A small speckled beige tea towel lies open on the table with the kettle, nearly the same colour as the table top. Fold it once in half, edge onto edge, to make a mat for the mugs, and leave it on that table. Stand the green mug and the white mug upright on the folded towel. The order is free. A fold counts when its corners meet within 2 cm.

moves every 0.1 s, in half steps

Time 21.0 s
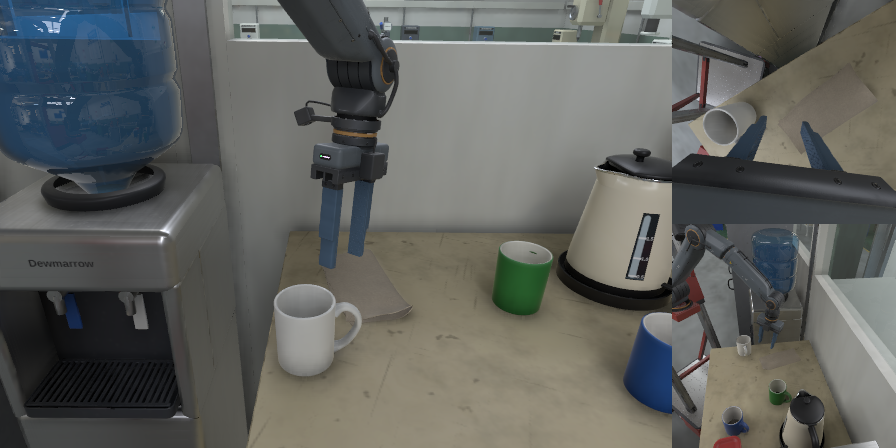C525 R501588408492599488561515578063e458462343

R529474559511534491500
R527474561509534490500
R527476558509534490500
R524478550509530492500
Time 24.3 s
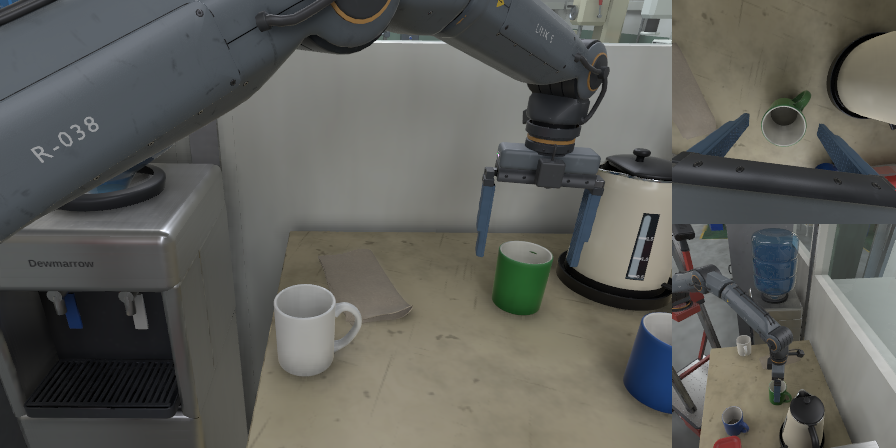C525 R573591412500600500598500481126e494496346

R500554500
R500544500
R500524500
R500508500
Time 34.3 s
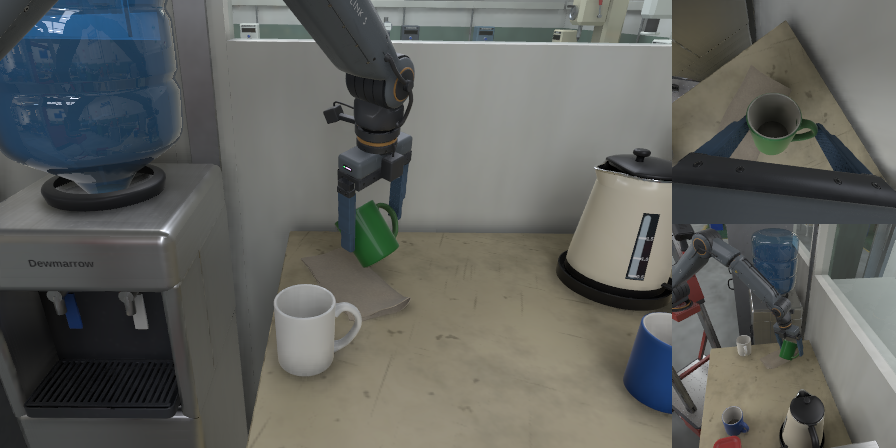C525 R514592440500597526571482568114e463469348

R480500504521504529500
R480498504520504530500
R480500504520504530500
R481500505521504529500
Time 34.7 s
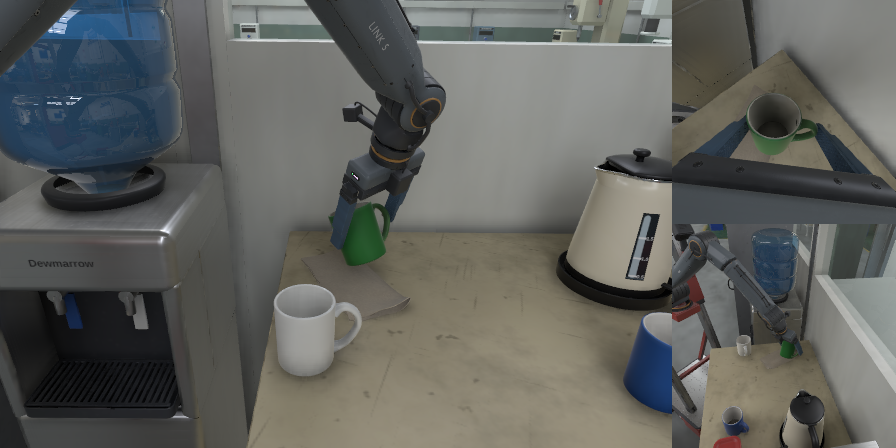C525 R510592441480589541576488564114e468470345

R480498504521504529500
R480496504520504530500
R480496504521504529500
R481496505521504529500
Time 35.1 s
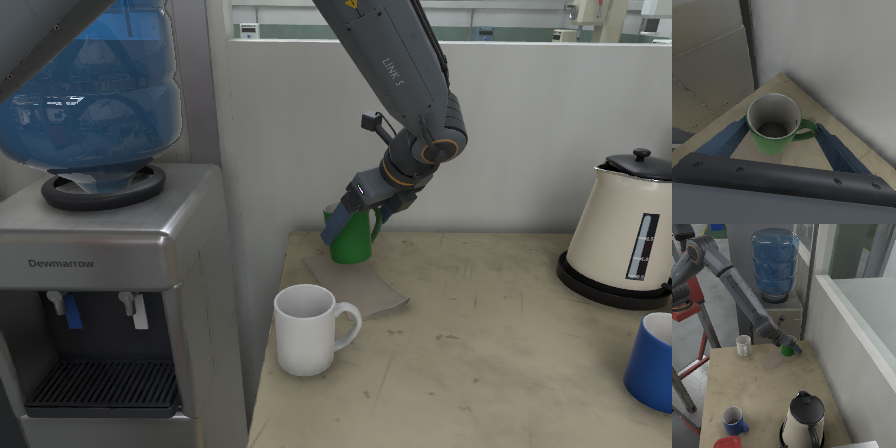C525 R506592442464576555580495560114e474473343

R484496503520504527500
R488496502515502521500
R491496502509502514500
R496498501504500507500
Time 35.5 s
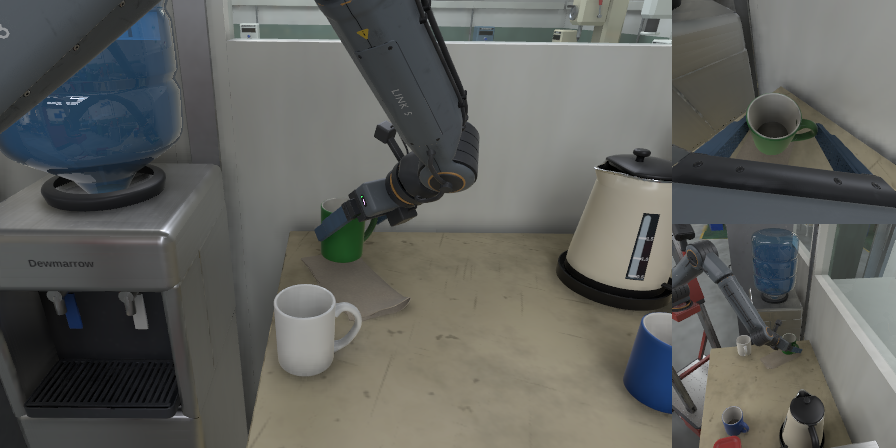C525 R503591443456565562581500558114e479476343

hold
hold
hold
R496516501
R493534501
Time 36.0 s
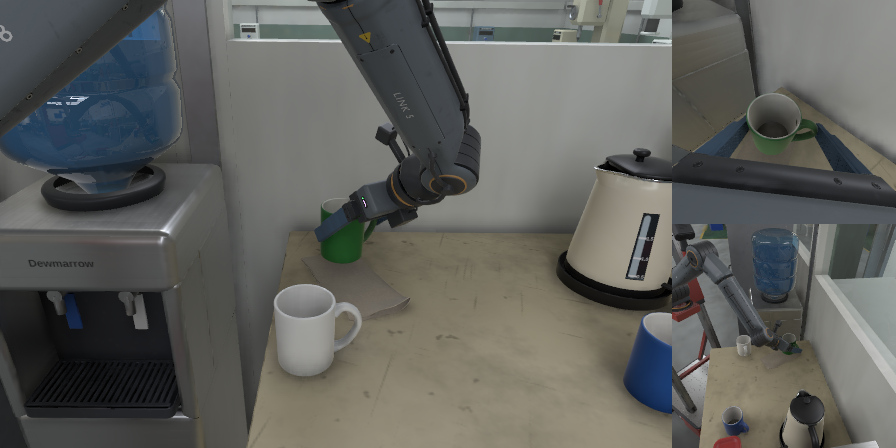C525 R503592443455564562581500559114e480477344

R496536501
R497522500500500500513
R499510498
R499504498
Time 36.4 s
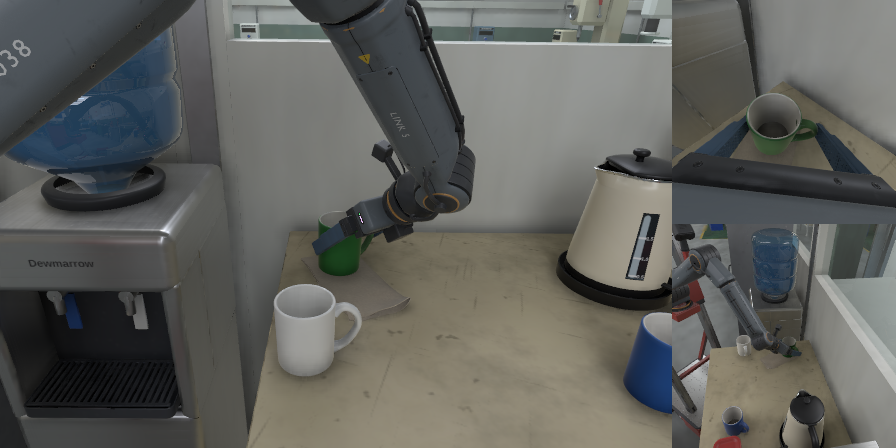C525 R502598443455564562581500559114e481480345

hold
hold
R500500500
hold
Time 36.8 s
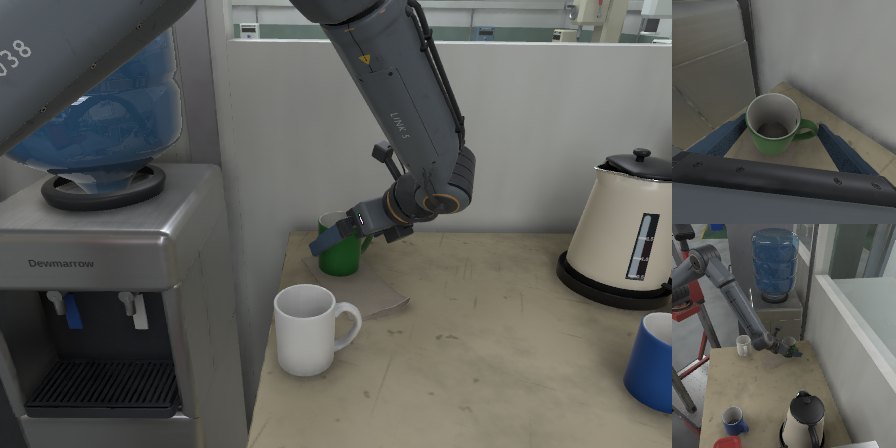C525 R502598443455564562581500559127e481480346

hold
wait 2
R510480487
R519460473
R524450467
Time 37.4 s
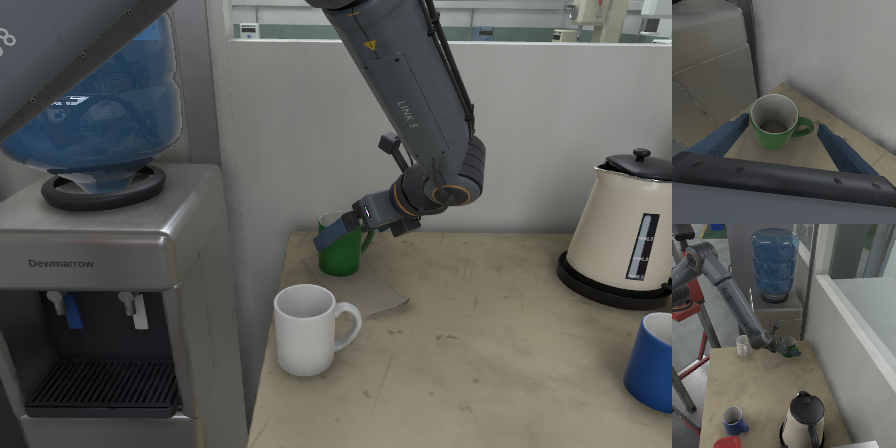C525 R505593439455564562581500558127e481478343

R524448467
R525438464496492493500
R523432462492484484500
R510442458488480479500
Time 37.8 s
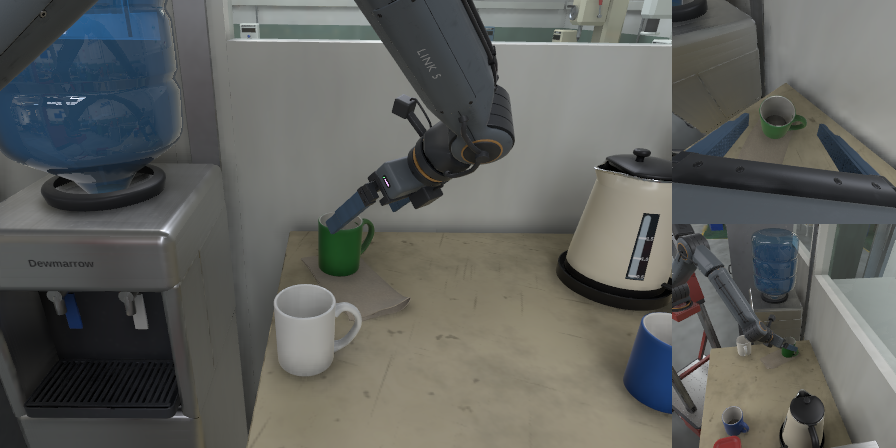C525 R510579431456570556577496564127e478470336

R498460447484478477500
R483482439482476476500
R475498435484476474500
R471508433485476476500
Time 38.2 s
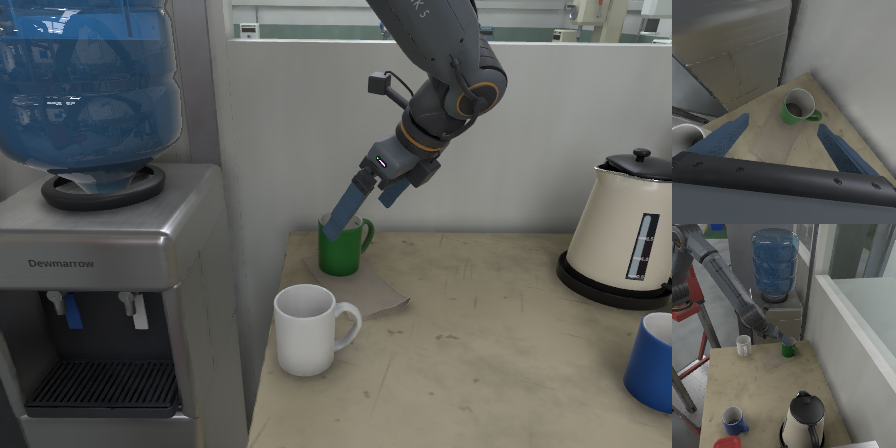C525 R506577418462583541564491577127e470461331

R469508432484476477500
R469508432482476476500
R468508430482474476500
R471508431484476477500
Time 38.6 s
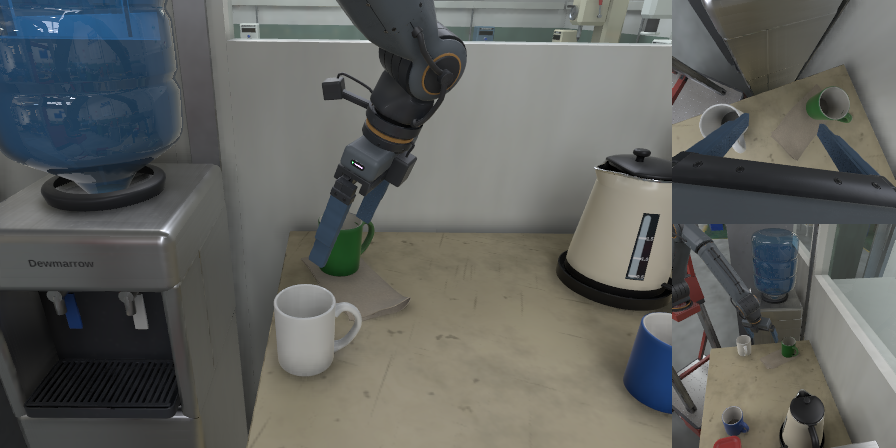C525 R500579403473593524547491588127e460454325

R472508432484476477500
R471506431482476476500
R472506432484476474500
R472506432485476476500
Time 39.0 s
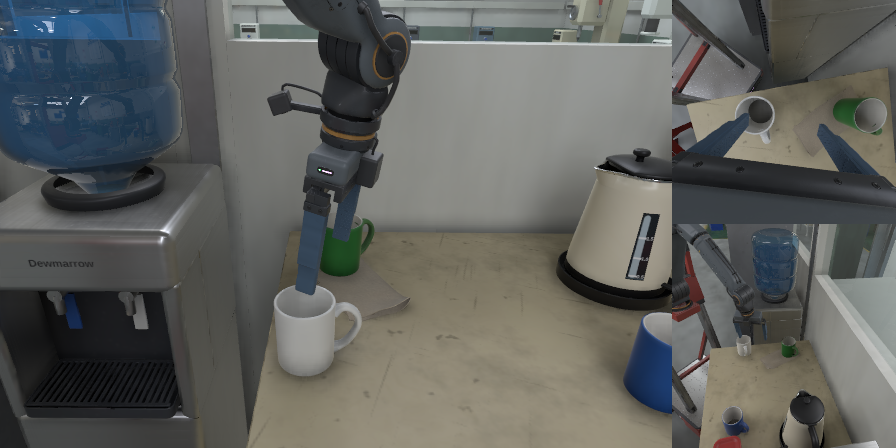C525 R494580388488599510530494595127e450447319

R473506436484478477500
R478504448486482480500
R484502462491486486500
R493502480495492494500
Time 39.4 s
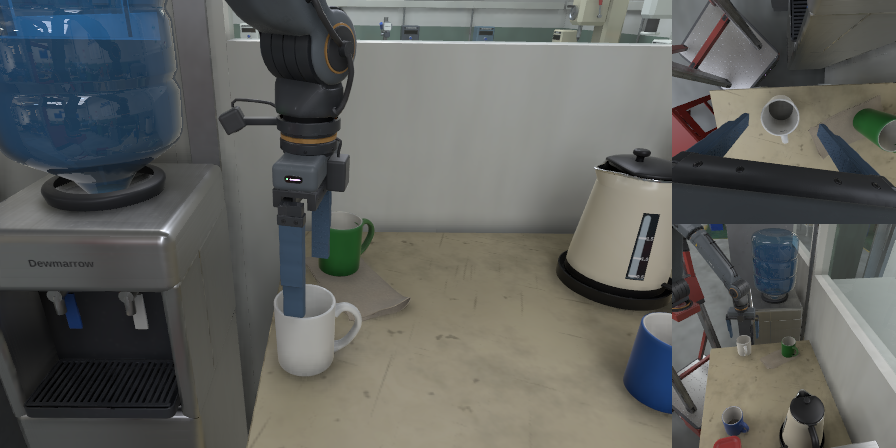C525 R489581378499600501517499599127e442443313

R498500494
hold
hold
R499522493
R497544487
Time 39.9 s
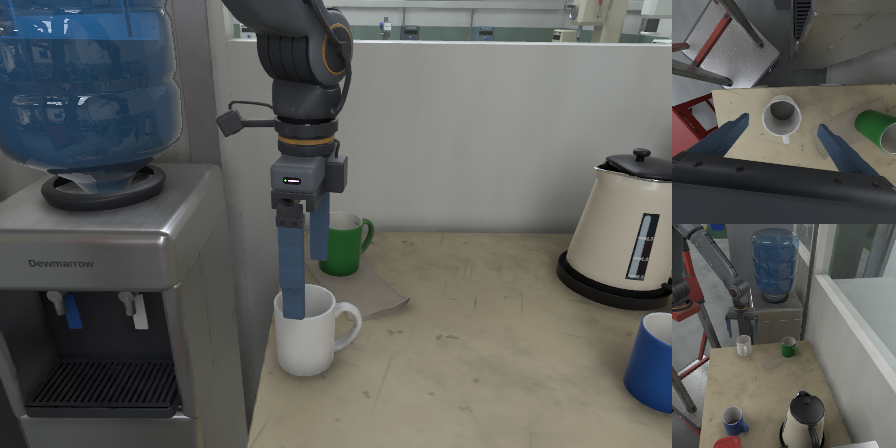C525 R489583377500600500517500599127e442443314

R497556490
R497556497
R500554500
R500546500
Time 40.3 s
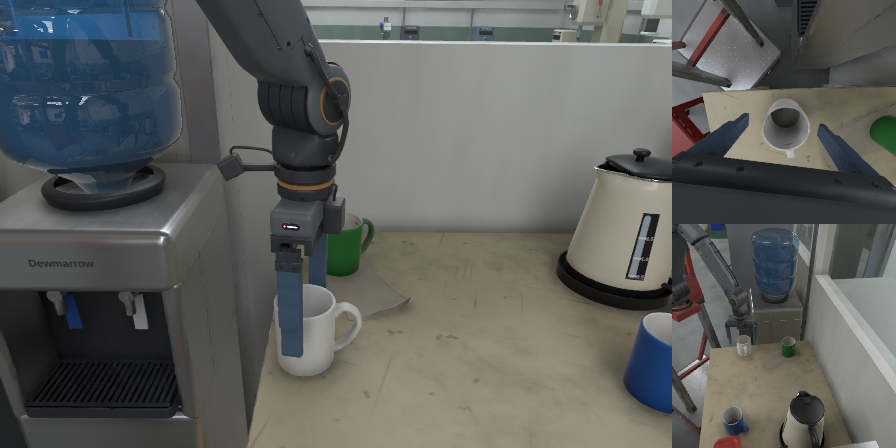C525 R489595376499600500517500599127e447447320

R500526500
hold
hold
hold
hold
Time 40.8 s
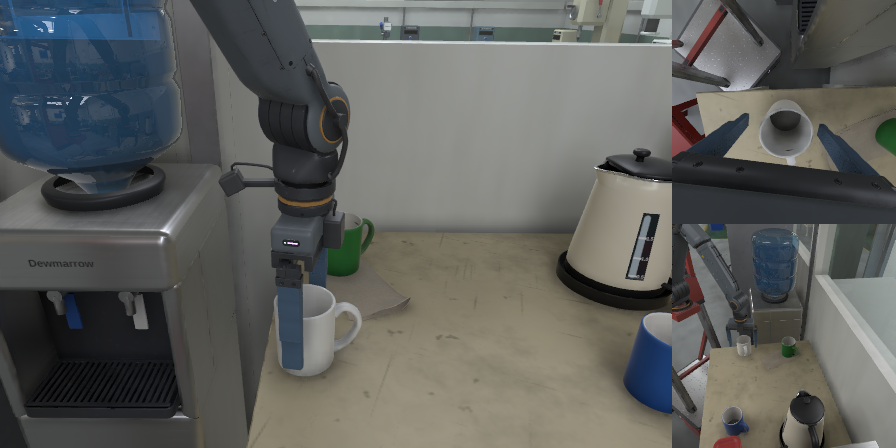C525 R489598376499600500517500599127e448448322

R500500500500500500460
R500500500500500500460
R500500500500500500460
hold
R500500500500500500460
R500500500500500500472
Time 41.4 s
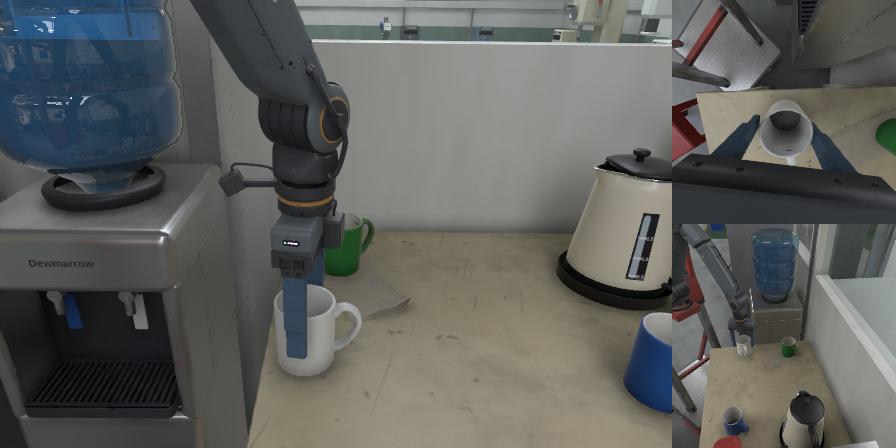C525 R489598376499600500517500599087e448448322

hold
hold
hold
hold
R501486502
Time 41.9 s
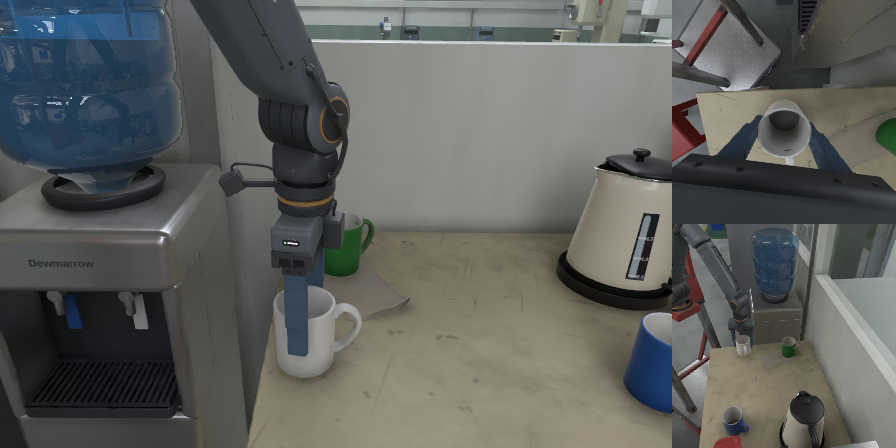C525 R489599376500600500517500599079e448448322

R503462503
R512450521500504500500
R530458548500510500500
R542478572500514500500
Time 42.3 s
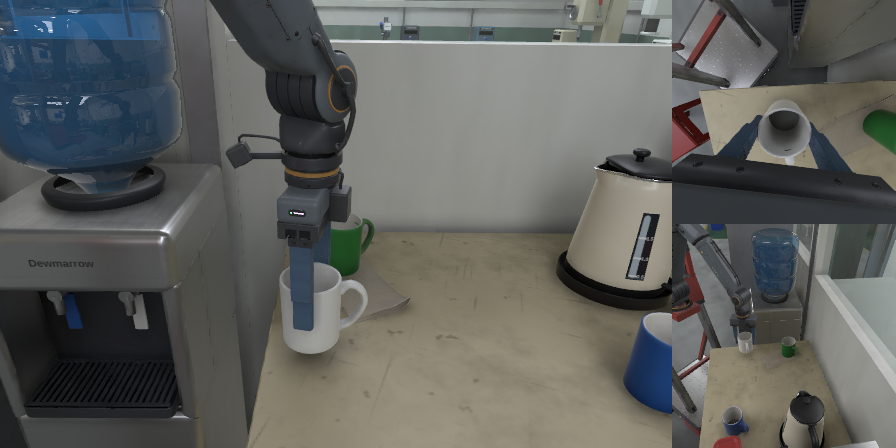C525 R492590381499600500520500598079e447447321

R546496581500516500500
R549506587500518500500
R550508586502518499500
R548508583502516499500
